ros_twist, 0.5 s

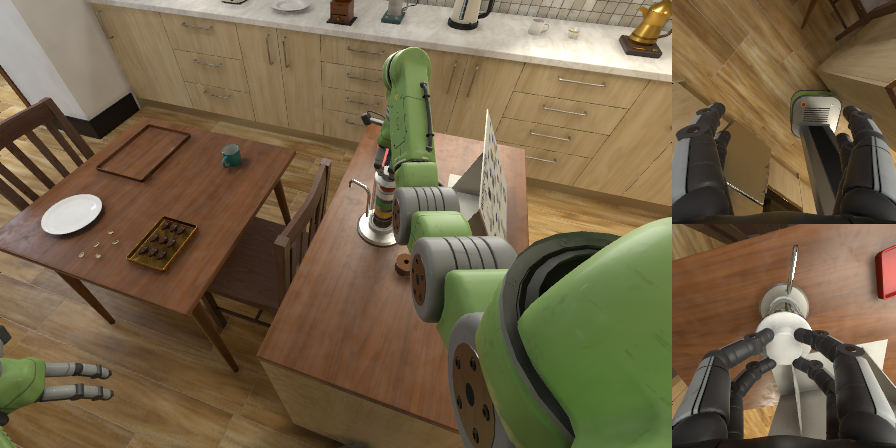R 609 -467 236, -1 0 -100, 53 -85 0, 21, tips 19 -18 145, 18 19 145, -18 17 145, -18 -17 145. L 415 306 202, 0 0 -100, 0 -100 0, 126, tips 18 74 147, 18 -74 147, -18 -74 147, -18 74 147. Base. Head -28 50. Camera 100 -38 796, 57 -30 -77, -47 -88 0

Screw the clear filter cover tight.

right_twist: {linear: {x: -0.001, y: 0.001, z: 0.000}, angular: {x: 0.01, y: 0.00, z: 0.03}}
right_gripper: {position: 0.025}
right_thumb: {thumb_x: 0.001, thumb_y: -0.053, thumb_z: 0.025}
right_index: {index_x: 0.000, index_y: 0.078, index_z: 0.041}
right_middle: {middle_x: 0.000, middle_y: 0.070, middle_z: 0.036}
right_ring: {ring_x: 0.000, ring_y: -0.075, ring_z: 0.041}
left_twist: {linear: {x: 0.000, y: 0.000, z: 0.000}, angular: {x: 0.00, y: 0.00, z: 0.00}}
left_gripper: {position: 0.126}
left_thumb: {thumb_x: 0.000, thumb_y: 0.000, thumb_z: 0.000}
left_index: {index_x: 0.000, index_y: 0.000, index_z: 0.000}
left_middle: {middle_x: 0.000, middle_y: 0.000, middle_z: 0.000}
left_ring: {ring_x: 0.000, ring_y: 0.000, ring_z: 0.000}
cmd_vel: {linear: {x: 0.000, y: 0.000}, angular: {z: 0.000}}
head: {pan: 0.00, tilt: 0.00}
